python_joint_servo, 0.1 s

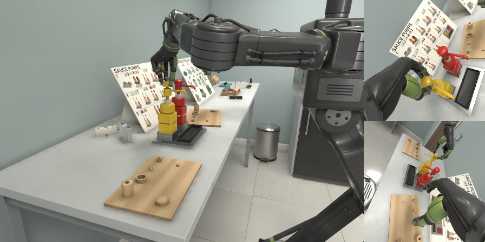R joints 96 71 -82 108 115 -71 -31, 427 -251 241, 0 0 -100, 38 92 0, 83, tips 14 -2 124, 23 96 126, 6 95 126, -10 40 66, -22 39 59. L joints 91 32 -78 95 78 -67 23, 541 46 229, 0 -1 -100, -76 65 -1, 26, tips 15 -26 124, 24 -66 125, 6 -68 125, -10 -43 56, -22 -42 51. Torso joints 454. Base. Camera 232 896 372, 27 -91 -31, -96 -29 0
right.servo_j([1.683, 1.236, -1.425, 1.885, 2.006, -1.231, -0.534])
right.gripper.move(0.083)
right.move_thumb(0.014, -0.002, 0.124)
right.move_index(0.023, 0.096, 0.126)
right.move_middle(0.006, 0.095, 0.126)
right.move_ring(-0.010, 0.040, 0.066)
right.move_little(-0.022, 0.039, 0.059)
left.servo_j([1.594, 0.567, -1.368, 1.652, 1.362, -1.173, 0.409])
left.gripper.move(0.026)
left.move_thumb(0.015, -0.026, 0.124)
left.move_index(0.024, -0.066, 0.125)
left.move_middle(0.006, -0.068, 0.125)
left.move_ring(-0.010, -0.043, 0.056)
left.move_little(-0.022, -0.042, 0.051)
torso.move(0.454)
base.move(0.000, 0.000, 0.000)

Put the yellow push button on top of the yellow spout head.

right.move_thumb(0.015, -0.002, 0.125)
right.move_middle(0.006, 0.096, 0.126)
right.move_little(-0.021, 0.039, 0.059)
left.servo_j([1.588, 0.570, -1.370, 1.656, 1.357, -1.169, 0.411])
left.gripper.move(0.011)
left.move_thumb(0.017, -0.047, 0.118)
left.move_index(0.023, -0.057, 0.123)
left.move_middle(0.006, -0.057, 0.121)
left.move_ring(-0.010, -0.042, 0.056)
left.move_little(-0.022, -0.042, 0.050)
